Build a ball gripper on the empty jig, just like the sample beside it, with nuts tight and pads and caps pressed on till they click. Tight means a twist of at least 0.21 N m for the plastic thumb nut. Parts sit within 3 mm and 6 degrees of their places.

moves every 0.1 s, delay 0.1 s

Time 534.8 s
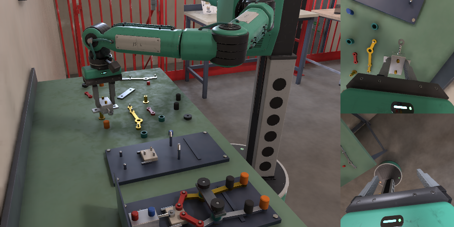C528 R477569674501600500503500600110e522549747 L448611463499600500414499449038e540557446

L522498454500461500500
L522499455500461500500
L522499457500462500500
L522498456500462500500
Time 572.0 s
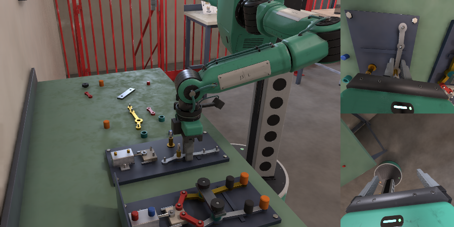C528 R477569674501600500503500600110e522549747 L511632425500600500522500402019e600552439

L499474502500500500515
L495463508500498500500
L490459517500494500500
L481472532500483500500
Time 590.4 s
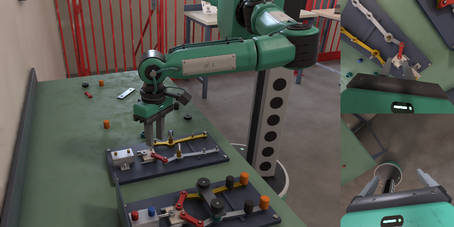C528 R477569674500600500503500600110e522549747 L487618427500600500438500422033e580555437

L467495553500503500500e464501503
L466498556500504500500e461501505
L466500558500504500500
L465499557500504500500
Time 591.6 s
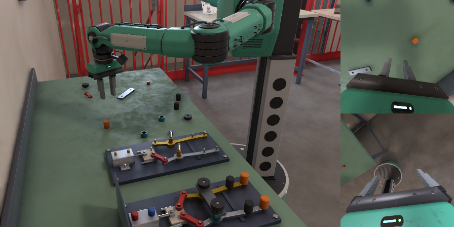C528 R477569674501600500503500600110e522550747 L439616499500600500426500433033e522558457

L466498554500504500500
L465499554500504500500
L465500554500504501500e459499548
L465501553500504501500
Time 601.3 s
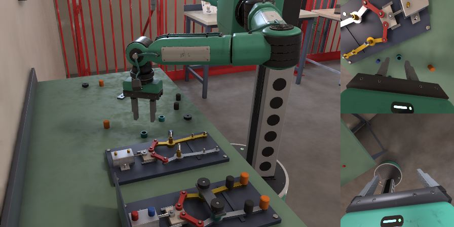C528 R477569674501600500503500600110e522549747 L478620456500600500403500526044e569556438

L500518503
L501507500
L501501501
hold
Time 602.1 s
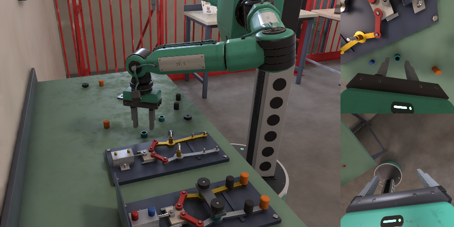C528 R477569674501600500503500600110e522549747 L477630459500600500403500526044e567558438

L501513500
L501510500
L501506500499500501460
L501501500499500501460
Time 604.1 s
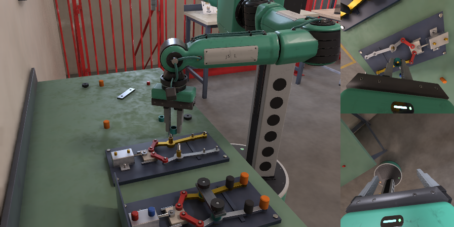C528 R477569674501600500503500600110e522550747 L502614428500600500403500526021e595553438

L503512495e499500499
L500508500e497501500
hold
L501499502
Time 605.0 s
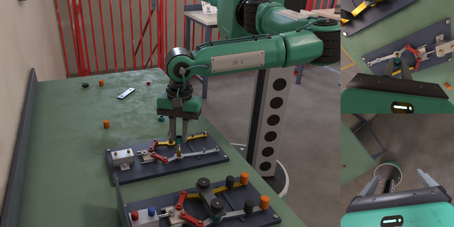C528 R477569674501600500503500600110e522549747 L505618424500600500403500526021e597553438

L501506500
L501508500
L501509500
L501508500
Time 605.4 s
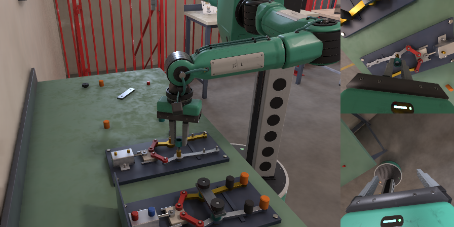C528 R477569674501600500503500600110e522549747 L505622424500600500403500526021e596553438

L501506501
L501504501
L501502500
L501501500
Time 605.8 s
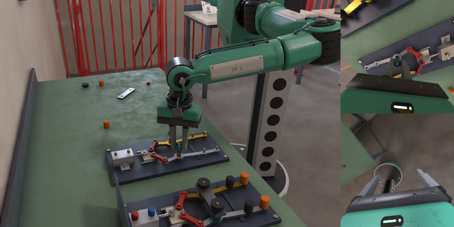C528 R477569674501600500503500600110e522549747 L505624424500600500403500526021e596553438

L500501501
L500501501
L501501500
L501501500
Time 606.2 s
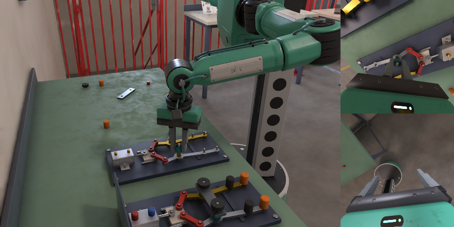C528 R477569674501600500503500600110e522549747 L505625424500600500403500526021e595553438

L502501500
hold
L501501501
L501502501
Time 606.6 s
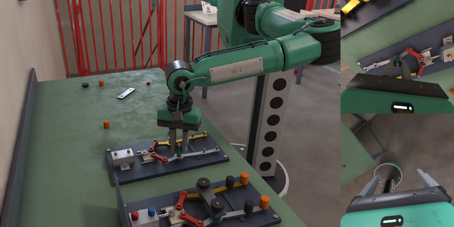C528 R477569674501600500503500600110e522549747 L505626424500600500403500526021e596553438

L501501501
hold
hold
L501502501
L501505501
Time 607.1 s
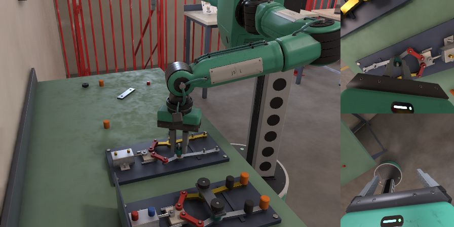C528 R477569674501600500503500600110e522549747 L505627424500600500403500526021e595553438

L501505501
L501504501500500500515
L501502501500500500508
hold
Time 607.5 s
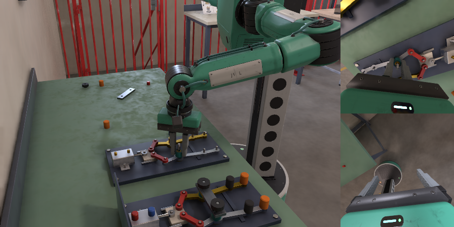C528 R477569674501600500503500600110e522549747 L505630424500600500403500526024e595553438

hold
L501497501
L500488501
L500477502500500500515
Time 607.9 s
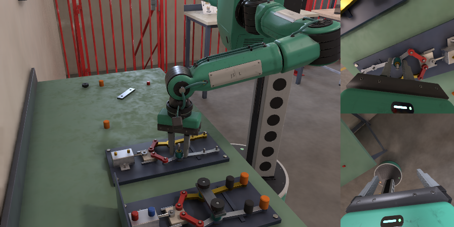C528 R477569674501600500503500600110e522549747 L505630424500600500403500526029e595553438

L499469510
L496467522
L491477539
L488491553
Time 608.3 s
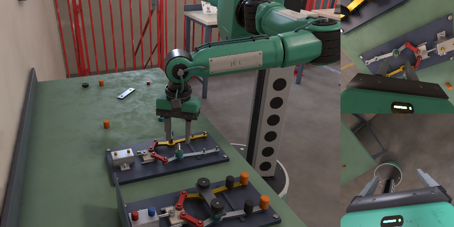C528 R477569674501600500503500600110e522549747 L504618428500600500403500526044e596553438

L486499559500500500500
L487500557
L488499558
L489499560
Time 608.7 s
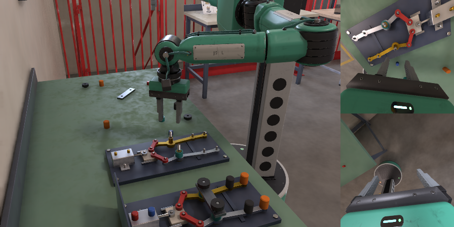C528 R477569674501600500503500600110e522549747 L498616452500600499403500526044e589554437

L489502558
L489506556e464504501
L491515546e467503502
L494522535e473504502
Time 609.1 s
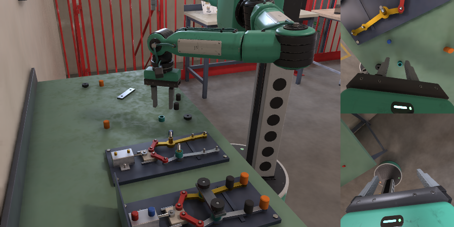C528 R477569674501600500503500600110e522549747 L492618476500600499403500526044e576556437

L498525520
L500522508
L501513501
hold
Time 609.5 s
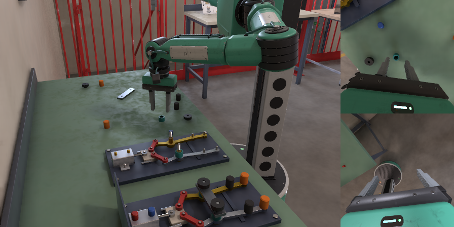C528 R477569674501600500503500600110e522549747 L490628486500600500403500526044e568557438

hold
hold
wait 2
L502499500
hold
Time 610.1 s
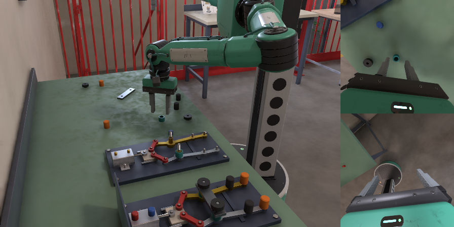C528 R477569674501600500503500600110e522549747 L490629486500600500403500526044e568558438

hold
hold
L502505500
L502511499
L502513499
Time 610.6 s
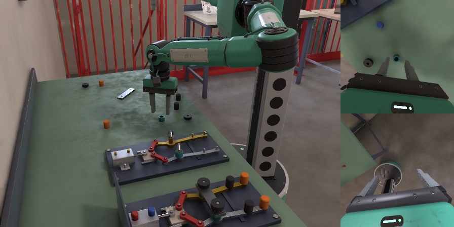C528 R477569674501600500503500600110e522549747 L491630486500600500403500526044e568558438

L502512500
L502508500
L501505500500500500460
L501501500500500500460
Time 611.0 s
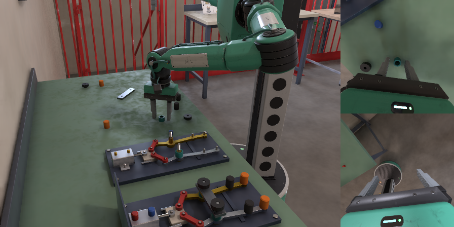C528 R477569674501600500503500600110e522549747 L491635486500600500403500526044e568559438

L501499500500500500460
L501499500500500501478
L501498501
L501489501
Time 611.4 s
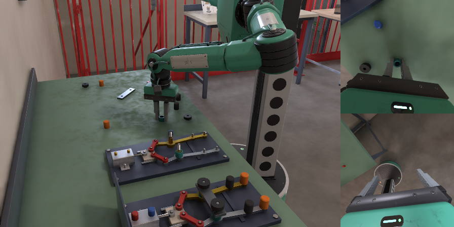C528 R477569674501600500503500600110e522549747 L491636486500600500403500526021e568559438

L501478499
L503466492
L505458482
L507460467
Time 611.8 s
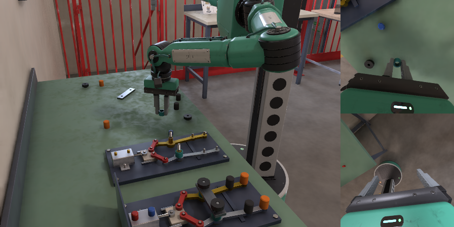C528 R477569674501600500503500600110e522549747 L491627484499600500403499526021e571557438

L509469454
L510482447
L510491444
L510497446
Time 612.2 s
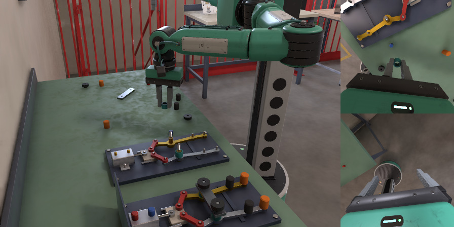C528 R477569674500600500503500600110e522549747 L495613463500600500403499526021e586554437

L509499449
L507502457
L505505468
L504510483
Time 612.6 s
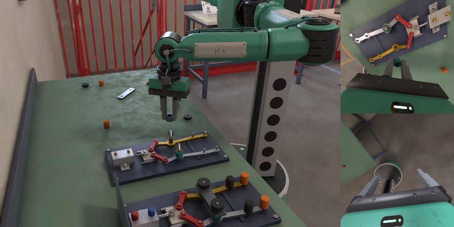C528 R477569674501600500503500600110e522549747 L499614443500600501403500526021e592553438

L502512496
L501508501
hold
L501499501
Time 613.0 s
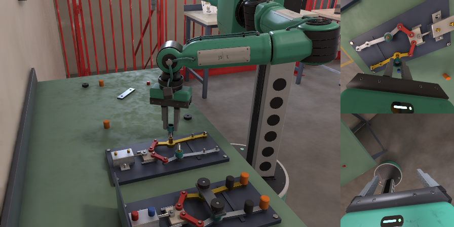C528 R477569674501600500503500600110e522549747 L499618440500600500403500526021e592553438

hold
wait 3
L501499502
hold
hold
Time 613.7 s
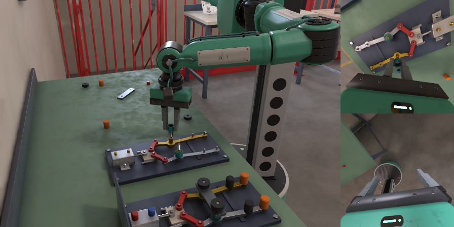C528 R477569674501600500503500600110e522549747 L499618440500600500403500526021e592553438

hold
L500501500
L500503501
L500506501
L501508501
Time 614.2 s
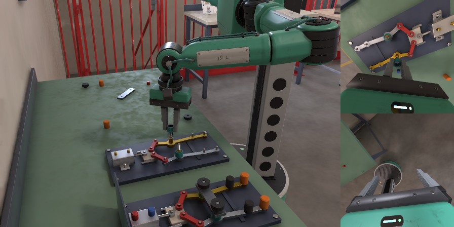C528 R477569674501600500503500600110e522549747 L499619440500600500403500526021e592553438

L501509501
L501508501
L501506501
L501504501
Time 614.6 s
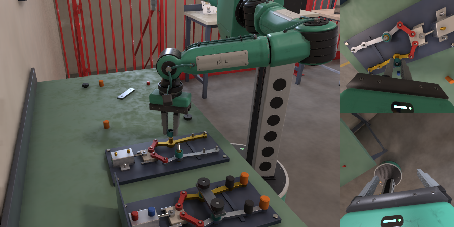C528 R477569674501600500503500600110e522549747 L499623441500600500403500526021e591553437

L501503501
L501502501
L501502501
L500501501
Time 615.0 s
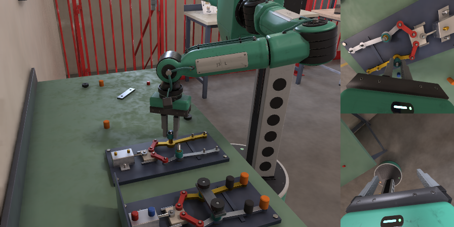C528 R477569674501600500503500600110e522549747 L499625441500600500403500526021e591553437

L500500500
L501500500
L502500500
L502501501
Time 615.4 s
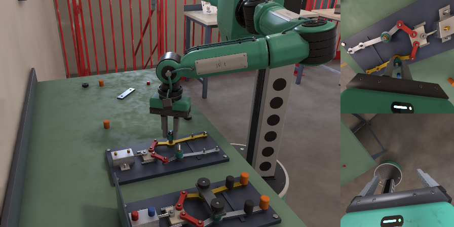C528 R477569674501600500503500600110e522549747 L499626441500600500403500526021e591553437

L502502501
L501502501
hold
hold
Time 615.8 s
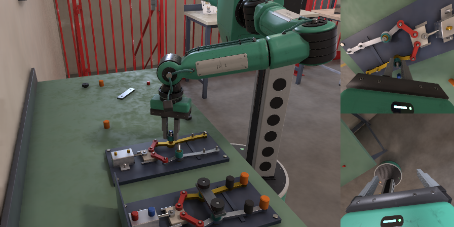C528 R477569674501600500503500600110e522549747 L499627441500600500403500526021e591553437

hold
L501502500
L500505500
L500505501
L501504501500500500515
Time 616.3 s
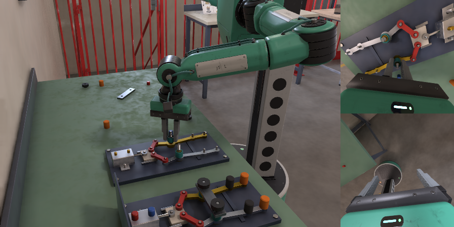C528 R477569674501600500503500600110e522549747 L499628441500600500403500526021e590553437

L501502501500500500508
hold
hold
hold
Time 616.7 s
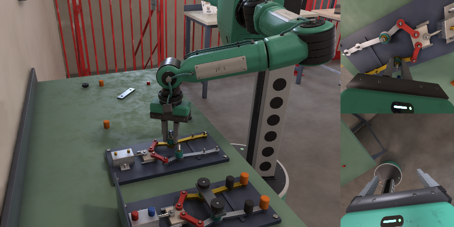C528 R477569674501600500503500600110e522549747 L499630441500600500403500526021e590553437

hold
L501497500
L501487500
L500475503500500500519
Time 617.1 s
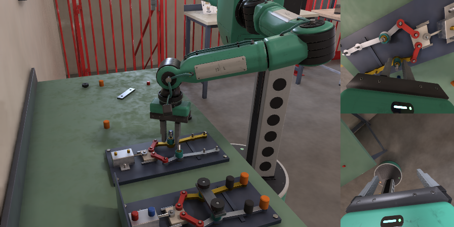C528 R477569674501600500503500600110e522549747 L499630441500600500403500526029e590553437

L495468513
L489469526
L481481543500501500500
L476494555500502500500
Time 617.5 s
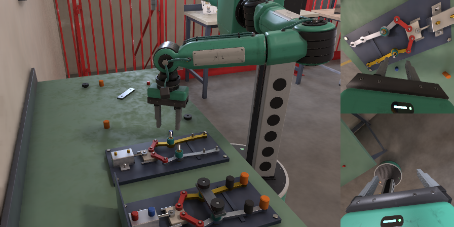C528 R477569674500600500503500600110e522549747 L495617448500600500403500526048e586554437

L474499560500503500500
L476500560500503500500
L476499560500502500500
L476499560500502500500e447507510
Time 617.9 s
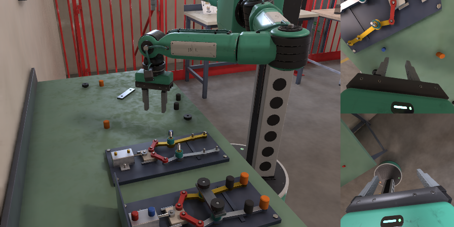C528 R477569674501600500503500600110e522549747 L485617470500600500404500529048e572557438

L475498560500503500500e446505513
L474497559500503500500
L475498557500502500500
L474499558501502501500
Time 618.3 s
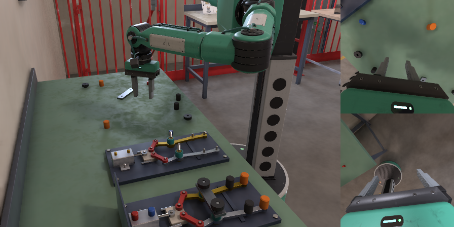C528 R477569674501600500503500600110e522549747 L474616496500600499406501533048e550560443

L475499558501503501500
L475499558500503500500e447504533
L474501559500503500500e448503537
L475504556e454505538
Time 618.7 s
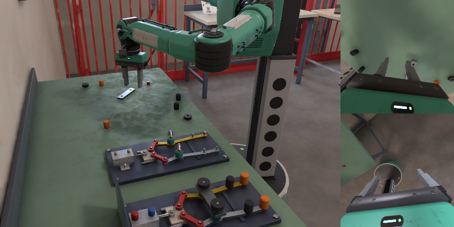C528 R477569674500600500503500600110e522549747 L462616521500600500407501536048e526563455

L481515548500502500500
L487523537500503501500
L493526520501502501500
L497524507
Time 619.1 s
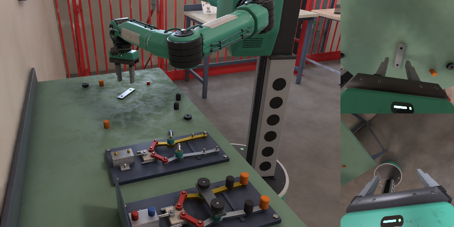C528 R477569674501600500503500600110e522549747 L452622542501600499408501540048e510567469

L500515500
hold
hold
hold
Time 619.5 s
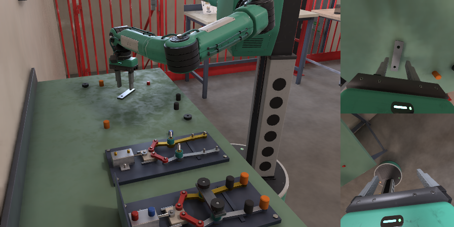C528 R477569674500600500503500600110e522549747 L451629544500600500408500540048e509570471

hold
L501500499
L501500498
hold
hold
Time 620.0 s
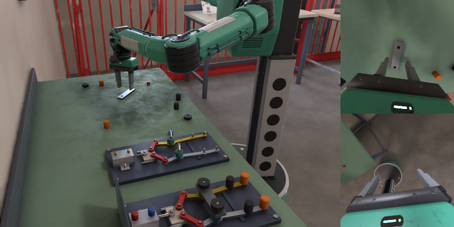C528 R477569674501600500503500600110e522549747 L451629543500600500408500540048e509570470

hold
L502505499
L503510499
L503512499
L502512499
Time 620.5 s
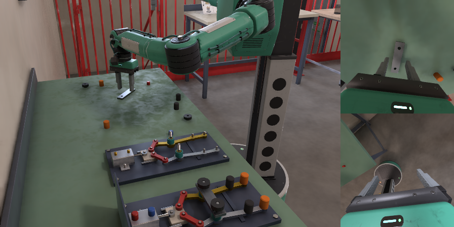C528 R477569674501600500503500600110e522549747 L452632543500600500408500540048e510572470

L501509499
L501505500500500500460
L501502500500500500460
L501500499500500501466
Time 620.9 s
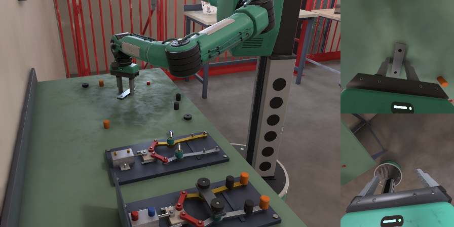C528 R477569674501600500503500600110e522549747 L452636543500600500408500540034e510573471

hold
L501498499500500500500
L501488499
L502475497500499500500e499488498
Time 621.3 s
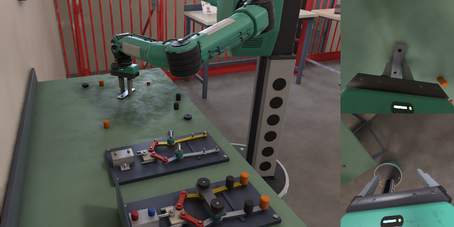C528 R477569674501600500503500600110e522549747 L452636543500600500408500540025e510573470

L507463487500495500500e506481489
L512457475500492500500
L518461460500490500500
L523472450500490500500
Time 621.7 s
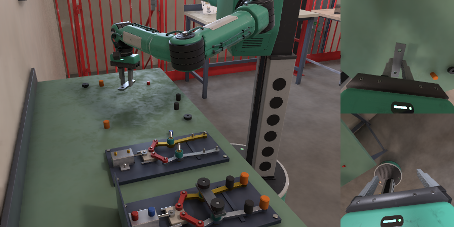C528 R477569674501600500503500600110e522549747 L454622537499600500406500534025e514566465

L526482444500490499500
L526491442500490499500
R501499500 L526497441500489499500e550492470
L525499441500489500500
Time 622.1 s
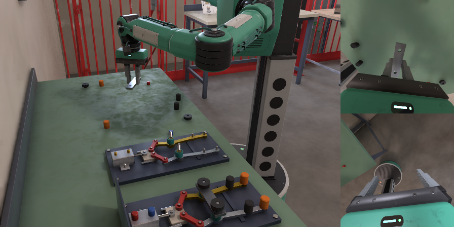C528 R477569674501600500503500600110e522549747 L465613515500600500402500519025e533562451

L525500442499489500500
L525501444499490500500
L525500444500490500500
L526499444500490500500
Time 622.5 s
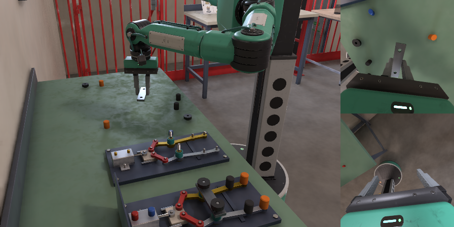C528 R477569674501600500503500600110e522549747 L476614490500600500400500503025e555559441

L526499443500489500500
L527499441500489500500
L525498443499490500500
L525498445499490500500
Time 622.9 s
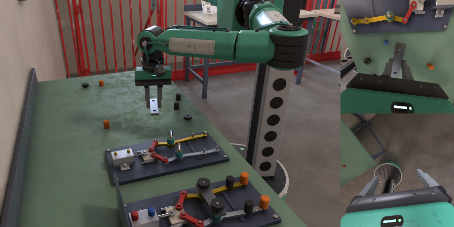C528 R477569674501600500503500600110e522549747 L488614462500600500401500486025e580555437

L525499446500490500500
L525499447500490500500e528496500
L522501455499491500500e521498500
L517503466499494500500e514499501
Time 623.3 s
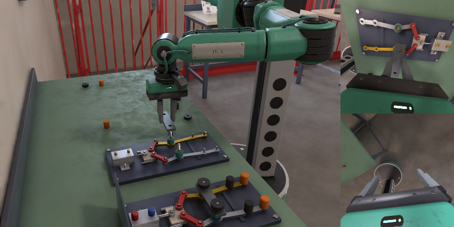C528 R477569674501600500503500600110e522549747 L498614441500600500404500473025e591552437

L510508481
L504512495
L500508501
hold
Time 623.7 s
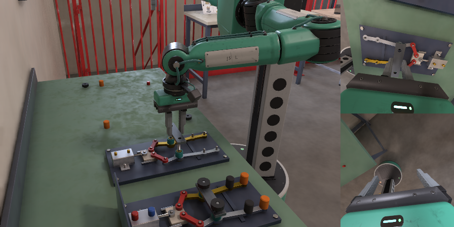C528 R477569674501600500503500600110e522549747 L502618432500600500405500468025e595552438

hold
hold
hold
hold
L501498502
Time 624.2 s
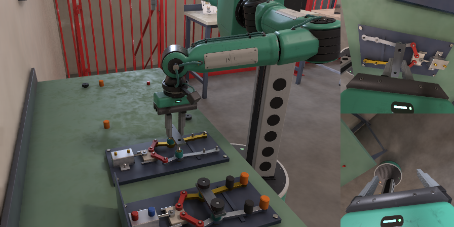C528 R477569674501600500503500600110e522549747 L502618432500600500405500468025e595552438

hold
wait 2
L500500501
L500501501500499500500
L501502501
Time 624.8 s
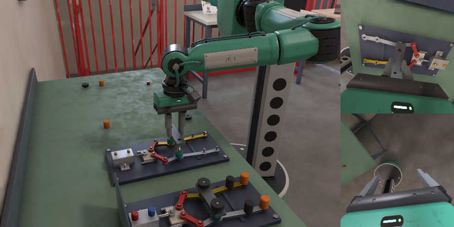C528 R477569674501600500503500600110e522549747 L502618432500600500405500468025e595552438

L501503500500500500500
L502503500
L502504501
L502504501
